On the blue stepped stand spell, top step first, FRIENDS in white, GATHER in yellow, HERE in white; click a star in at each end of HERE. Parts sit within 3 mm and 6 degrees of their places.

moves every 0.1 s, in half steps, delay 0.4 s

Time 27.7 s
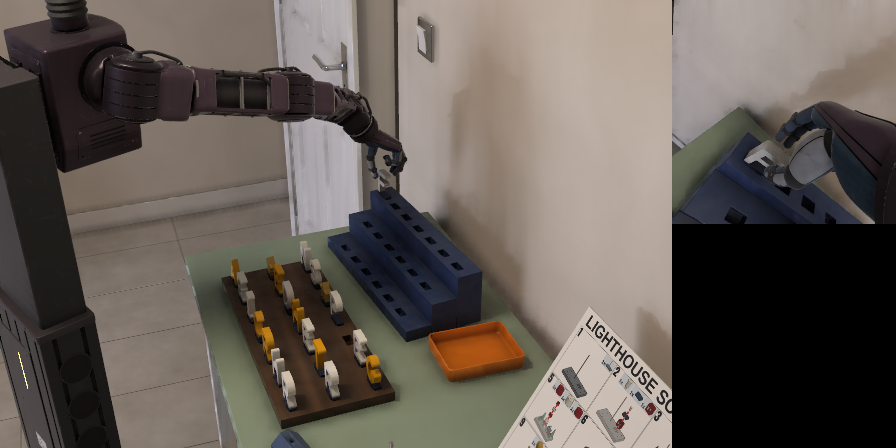C529 R516717705500600500592500538031t512517604i520561605m505561605r491534555l482533550e471646638

R487488441
R482500429500502500500e536480434
R479510420
R478516411
R477518407
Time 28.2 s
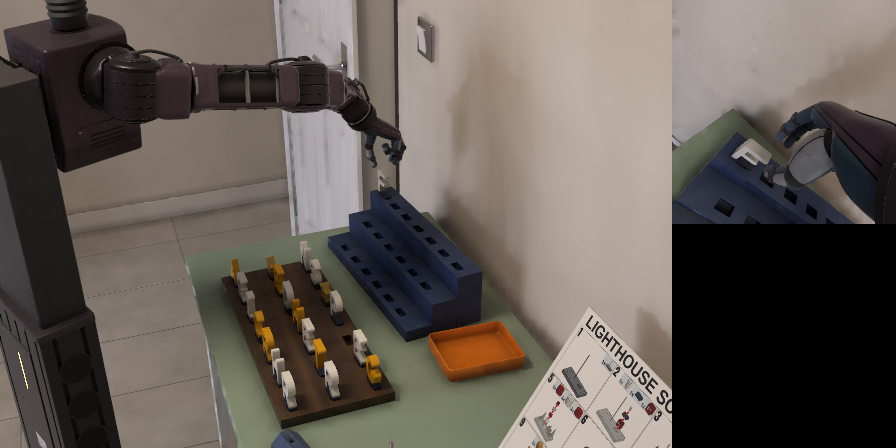C529 R515709700500600500592500538031t512517604i520561605m505561605r491534555l482533550e479638630

R476518404
R475514406499502502500e512496422
R476514409
R478512411
R478514409498502499500
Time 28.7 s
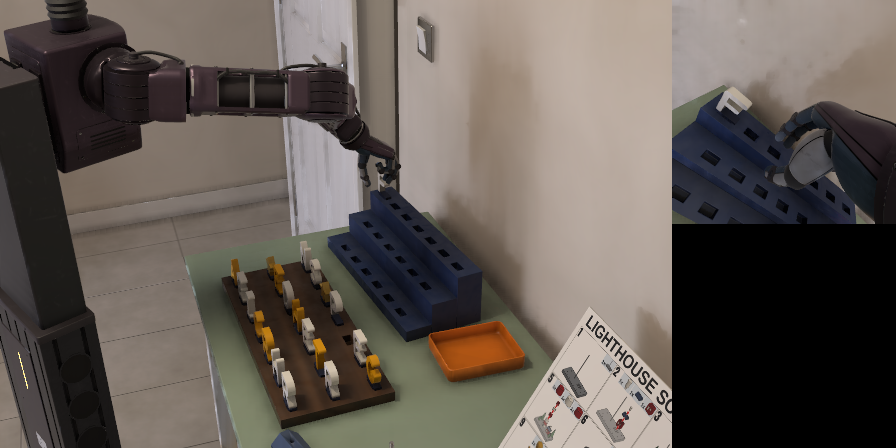C529 R511711679501600501593499537031t512517604i520561605m505561605r491534555l482533550e487636609

R480516405
R481516402e489498417
R480516404499502502500
R479518407
R479518407
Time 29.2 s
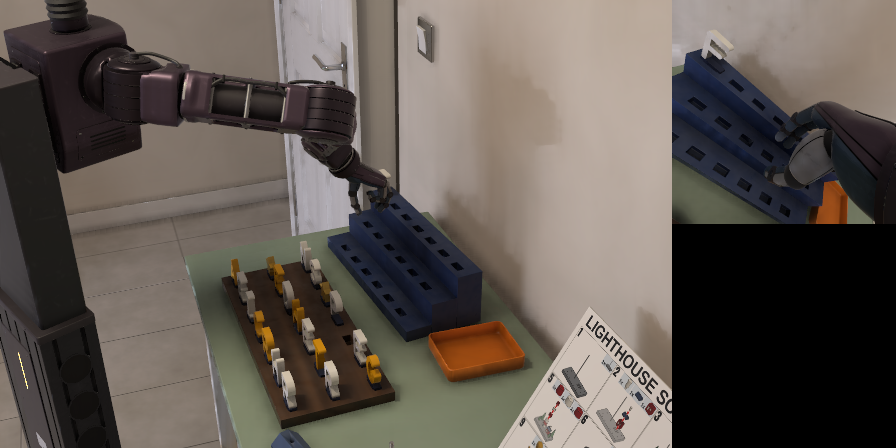C529 R506715657500600501593500536031t512517604i520561605m505561605r491534555l482533550e488636588

R479518407500502500500
R478518405
R476516404
R478516405500502500500
R478516405
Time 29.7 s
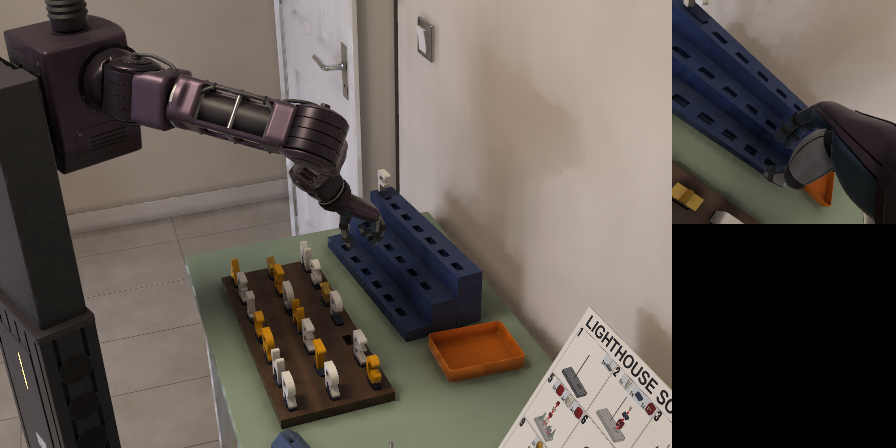C529 R500720629500600500594500535031t512517604i520561605m505561605r491534555l482533550e483636566

R480518405
R479516407
R478516411500502500500
R478514411
R479514414
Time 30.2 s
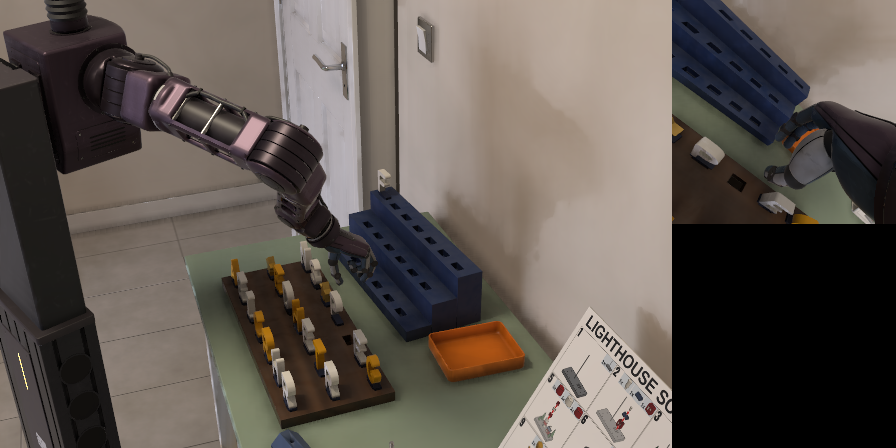C529 R495724607500600501594500534031t512517604i520561605m505561605r491534555l482533550e472634547

R480514418498502499500
R484518430
R488524439e498496499
R491534457
R494540473
